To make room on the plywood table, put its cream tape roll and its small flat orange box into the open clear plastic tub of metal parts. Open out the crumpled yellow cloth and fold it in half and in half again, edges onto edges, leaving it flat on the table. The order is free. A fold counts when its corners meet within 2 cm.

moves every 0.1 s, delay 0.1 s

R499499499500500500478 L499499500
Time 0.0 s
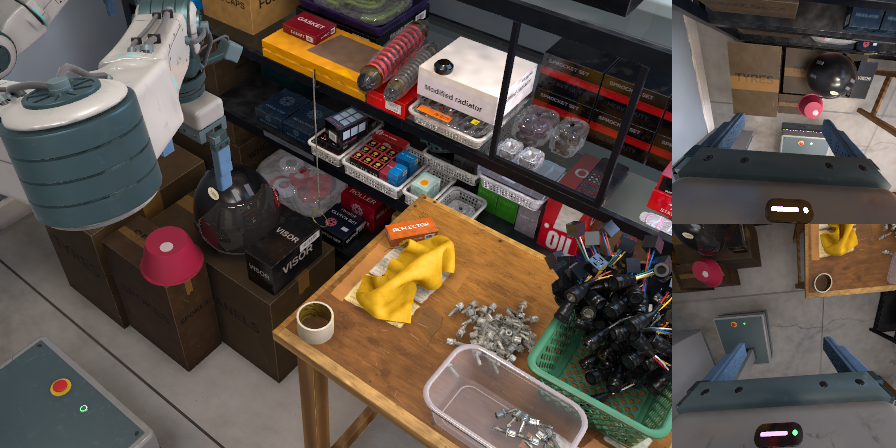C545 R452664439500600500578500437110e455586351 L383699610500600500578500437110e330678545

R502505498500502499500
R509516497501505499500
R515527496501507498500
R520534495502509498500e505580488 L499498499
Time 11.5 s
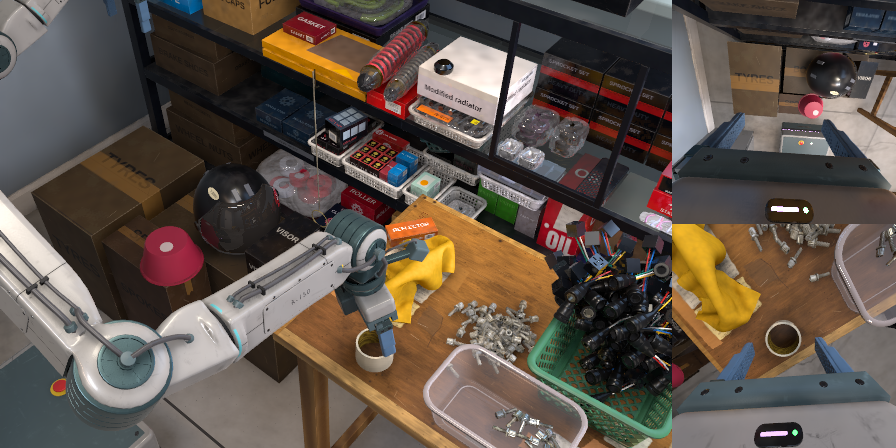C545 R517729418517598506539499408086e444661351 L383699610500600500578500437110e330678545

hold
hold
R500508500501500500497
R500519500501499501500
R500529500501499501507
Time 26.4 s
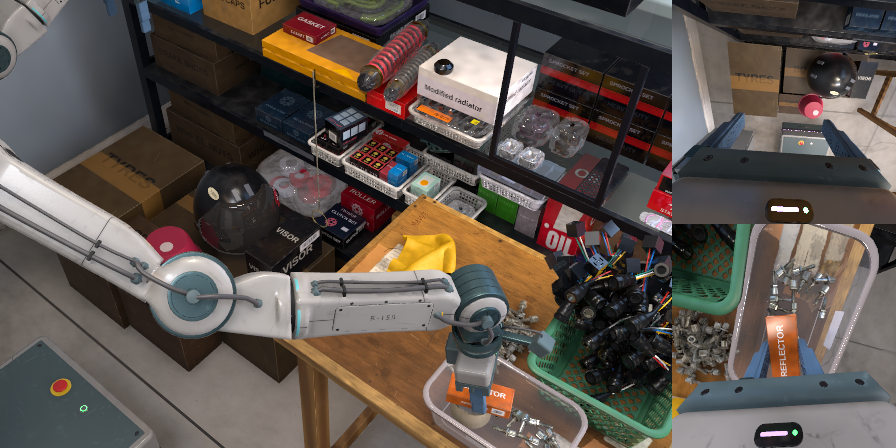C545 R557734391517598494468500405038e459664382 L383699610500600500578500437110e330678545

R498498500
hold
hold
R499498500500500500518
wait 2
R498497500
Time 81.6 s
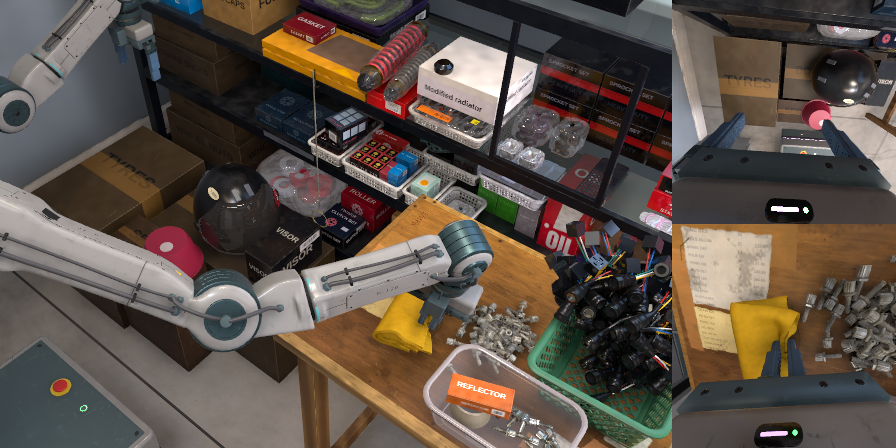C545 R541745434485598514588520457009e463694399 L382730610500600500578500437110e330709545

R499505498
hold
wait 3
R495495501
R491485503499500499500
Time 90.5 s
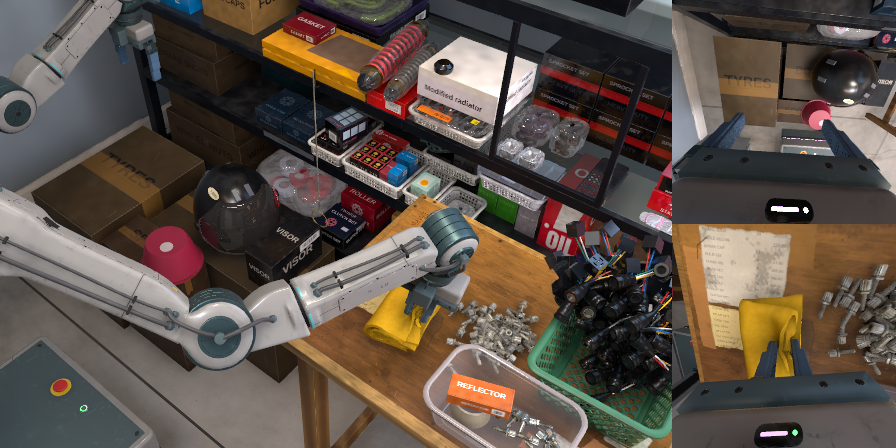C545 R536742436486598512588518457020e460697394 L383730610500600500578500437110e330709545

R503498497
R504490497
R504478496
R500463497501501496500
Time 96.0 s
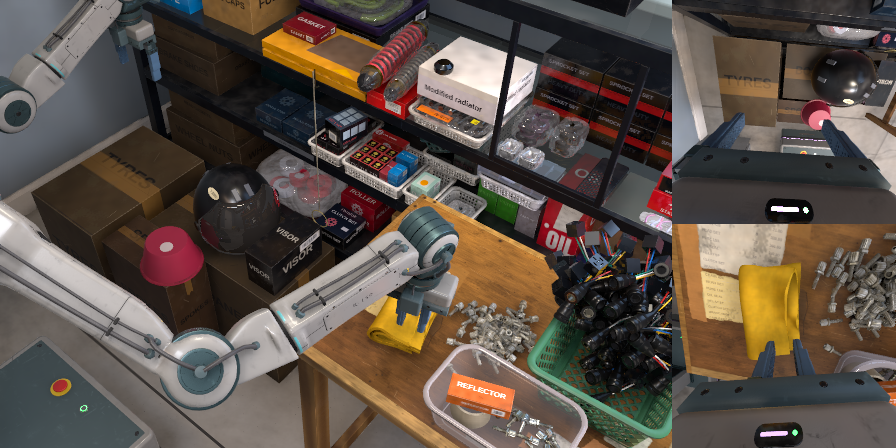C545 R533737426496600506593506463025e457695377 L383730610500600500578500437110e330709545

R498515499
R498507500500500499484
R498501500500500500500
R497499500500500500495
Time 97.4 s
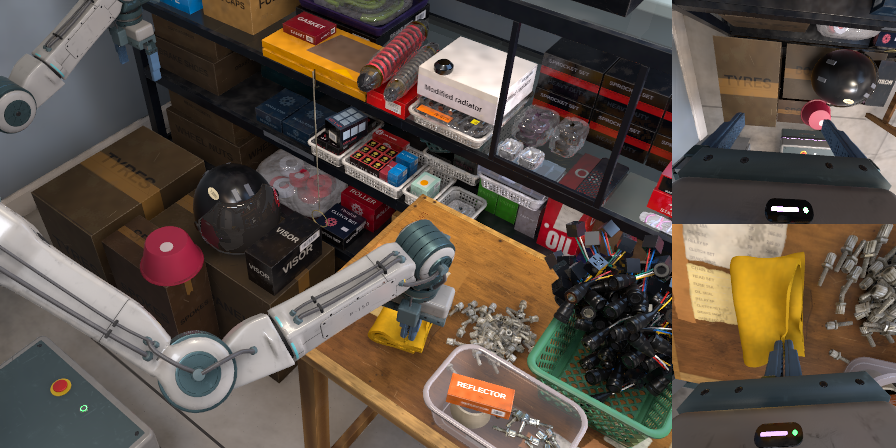C545 R532742425496600505593505463002e456697377 L383730610500600500578500437110e330709545

hold
hold
hold
hold
R502499498501500504500
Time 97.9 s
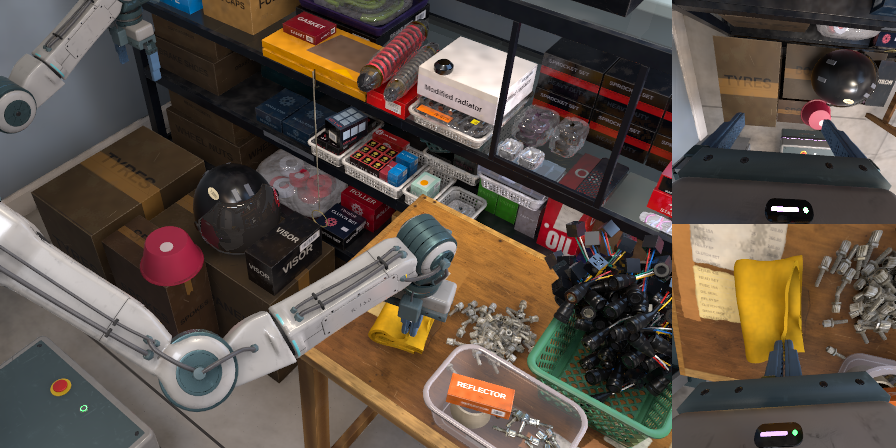C545 R532740425496600505593506463002e456696377 L383730610500600500578500437110e330709545

R504500497503500507500
R506502497503500507500
R505504498502500505500
R503503498
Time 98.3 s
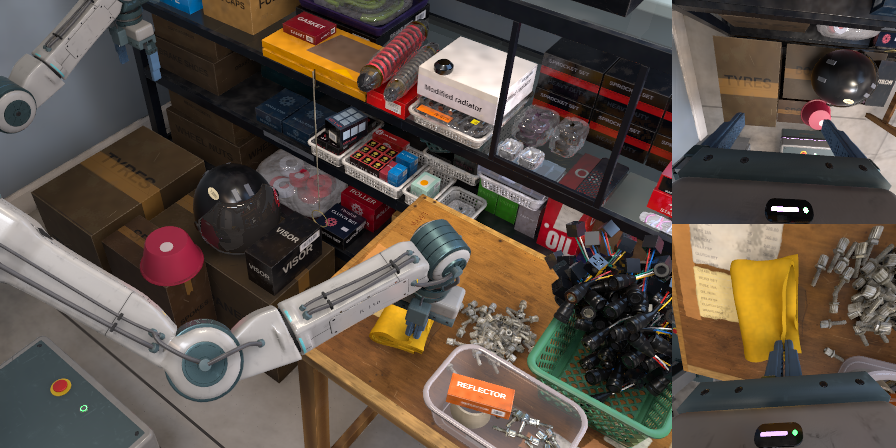C545 R534740425490599508592513463002e458696381 L383730610500600500578500437110e330709545

hold
R499499499
hold
hold
R501498499500500500514
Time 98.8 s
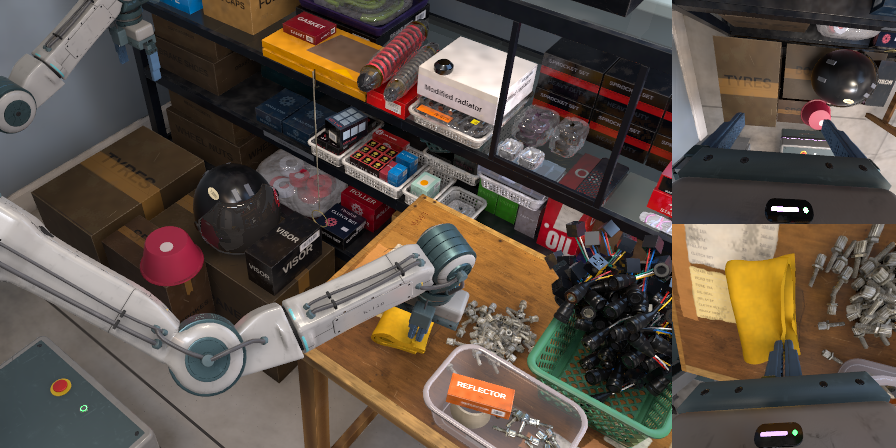C545 R535741424488599508592514463002e459696383 L383730610500600500578500437110e330709545

R503498498500500500521
R504498497
R504496497
R504486497
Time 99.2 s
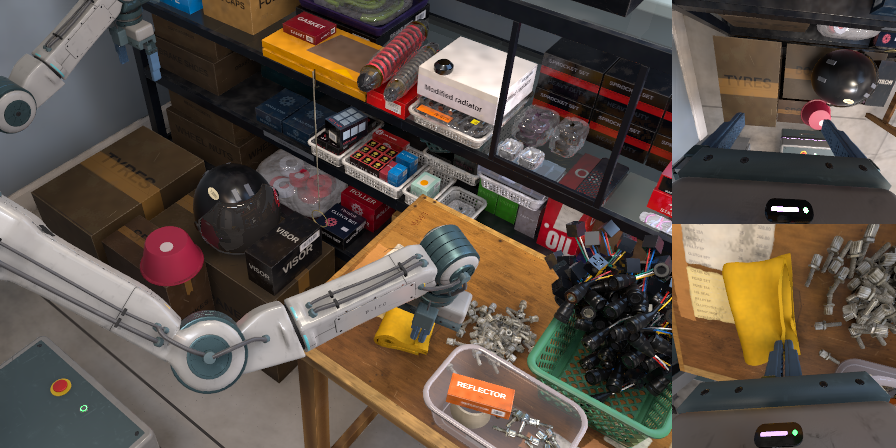C545 R536742424488599508592514463010e459695384 L383730610500600500578500437110e330709545

R503474498501500499511
R500461504502502497500
R496453512503503494500
R490452524505505490500
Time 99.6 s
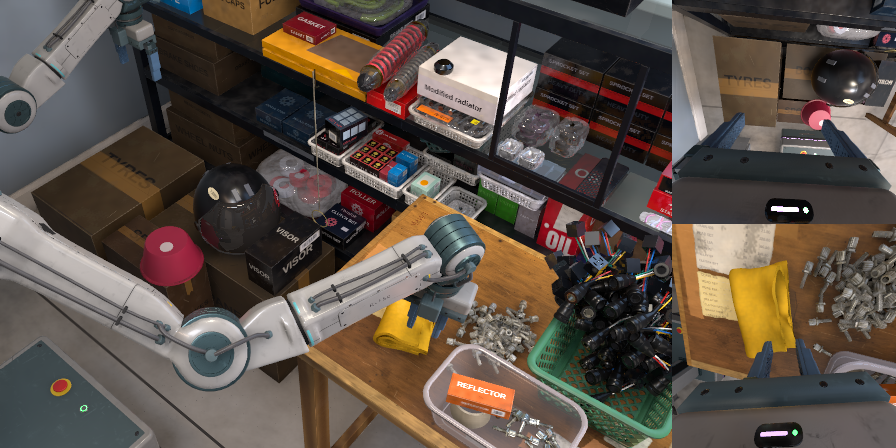C545 R537733424490599509592513462032e460693383 L383730610500600500578500437110e330709545

R485455532507506487500
R483463533507506487500
R486471528506505489500
R491482517504504493500
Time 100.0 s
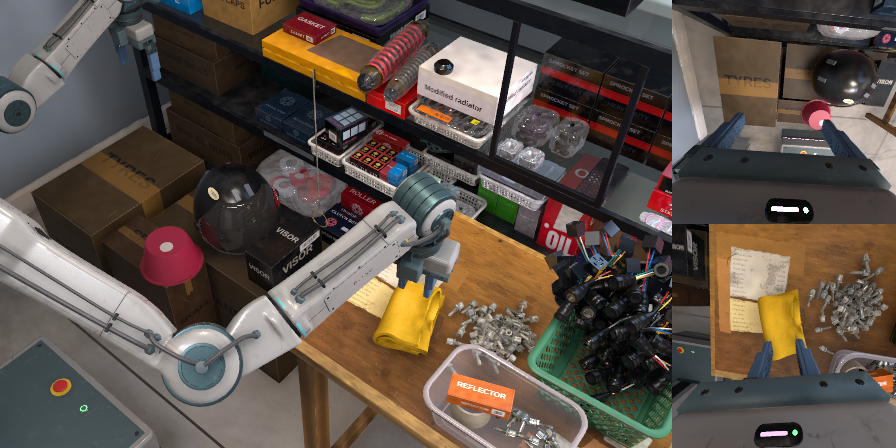C545 R533720434505599516590503457032e459690375 L382730610500600500578500437110e330709545

R495490509
hold
hold
hold
hold
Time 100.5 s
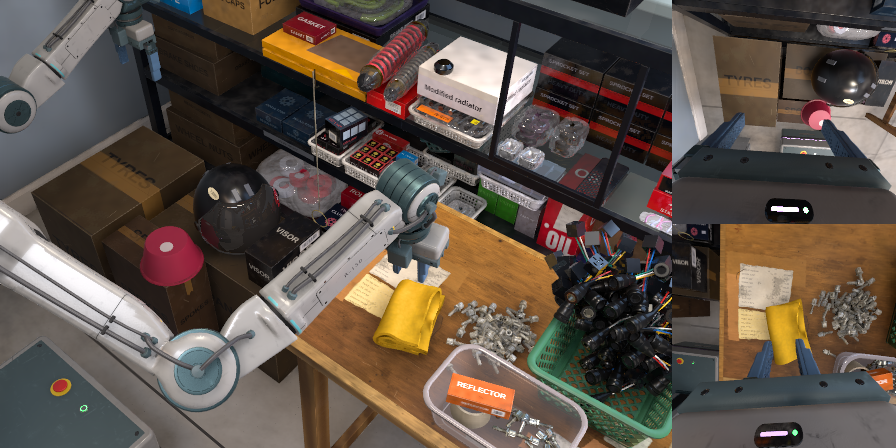C545 R532716437509598518589500455032e459689372 L383730610500600500578500437110e330709545

R505507505499498500482
R511517511498496501500
R519530519496493502500
R522537524495492502500
R519537522495493501500
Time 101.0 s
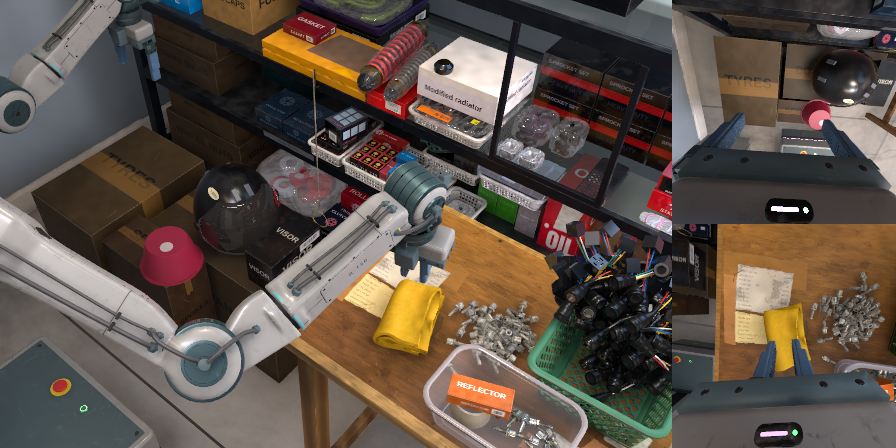C545 R535721440507598517591500458014e459693381 L382730610500600500578500437110e330709545

R512534516497495501500
R505530507498497500500
R501529502
R500528500
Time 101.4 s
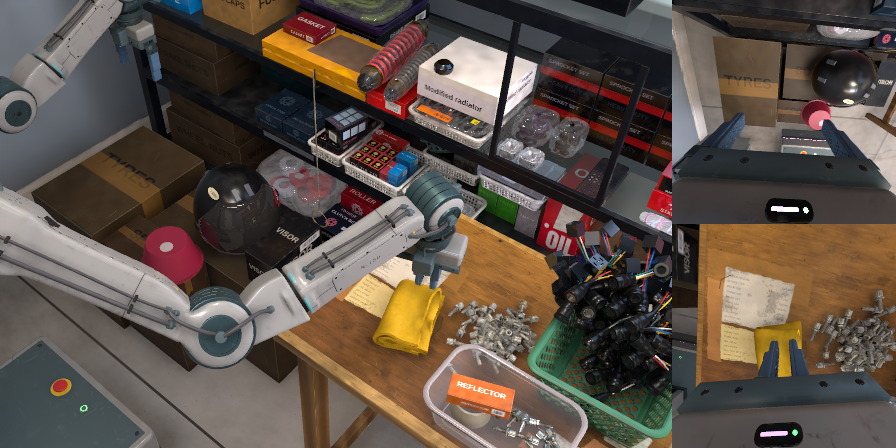C545 R540734446504599514593501464014e460698396 L383730610500600500578500437110e330709545

R499525500
R499516500
R499507500
hold
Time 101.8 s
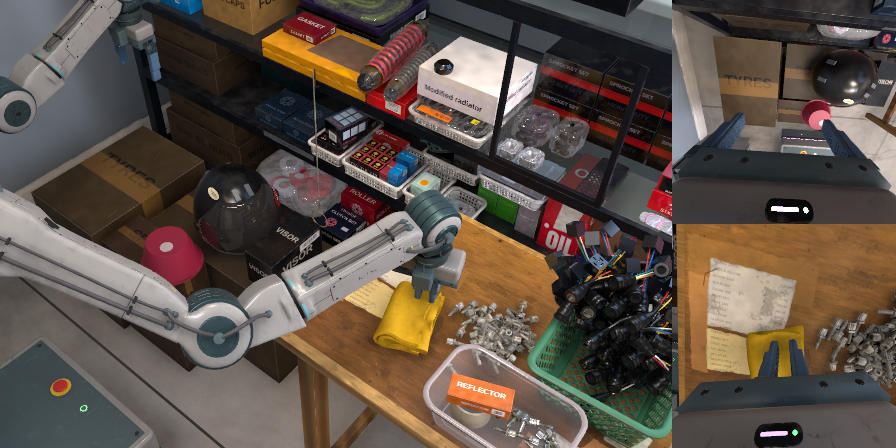C545 R541743446505599513594500465014e458701397 L383730610500600500578500437110e330709545

hold
hold
R499489500
R498478500
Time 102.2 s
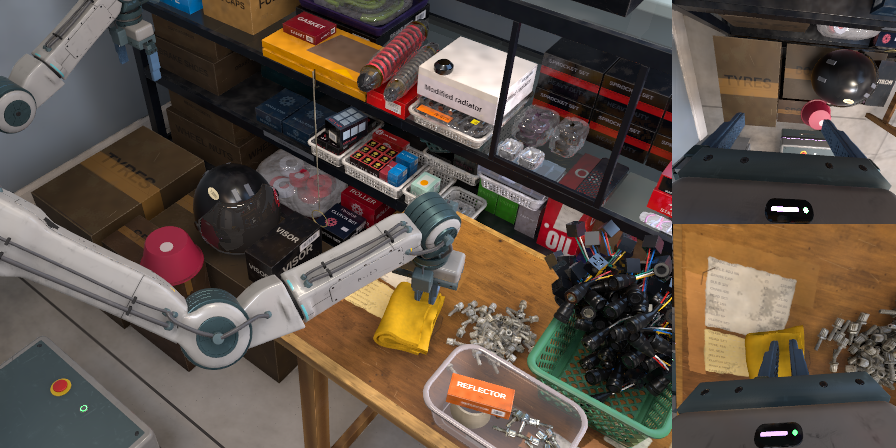C545 R541743446505599513594500465014e458701397 L383730610500600500578500437110e330709545

R498467499
R496461498501500499536
R492457494503502499500
R486454491505504498500
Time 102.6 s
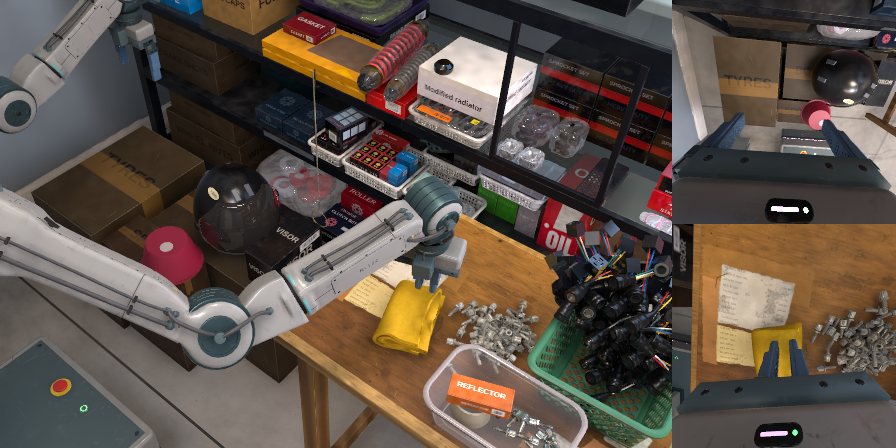C545 R540733446505599513594500465014e459699396 L383730610500600500578500437110e330709545

R480452487507506497500
R476451485508507496500
R477457486508507496500
R481465489507505498500
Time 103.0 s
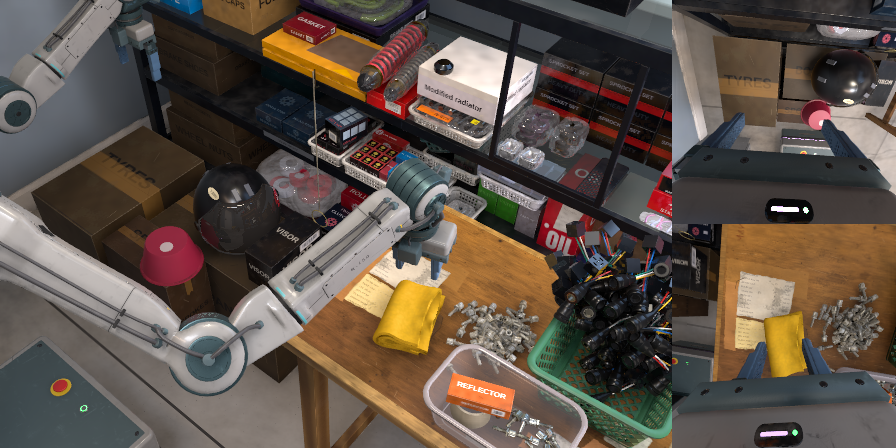C545 R534718441510597520591499458050e459693381 L383730610500600500578500437110e330709545

R488479494505503499500
R494489498
R497496500
hold
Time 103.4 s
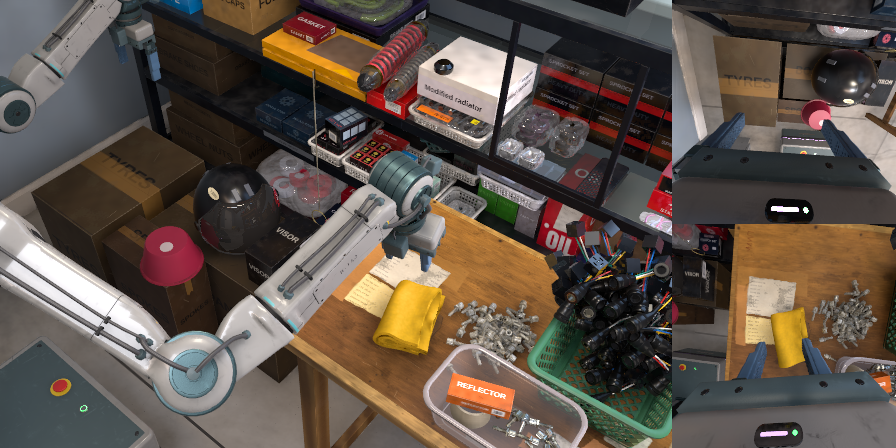C545 R531712440513596525589500455050e459686369 L382730610500600500578500437110e330709545

hold
hold
hold
hold
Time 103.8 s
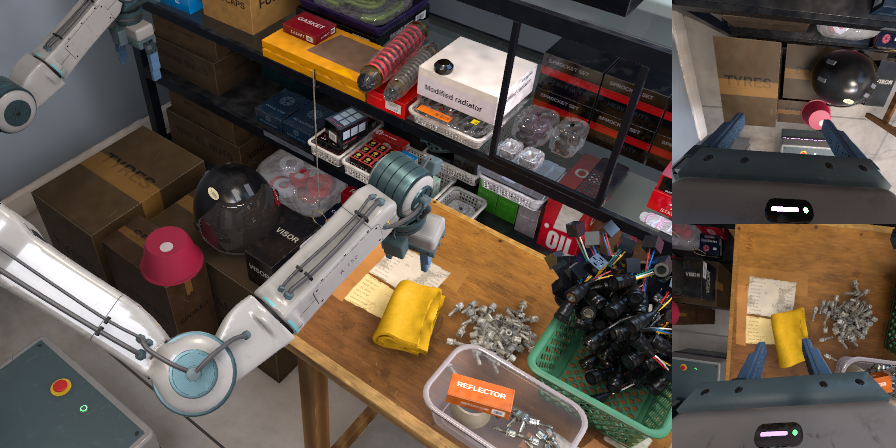C545 R531711439512596525589500455050e459686369 L383730610500600500578500437110e330709545

hold
hold
hold
hold
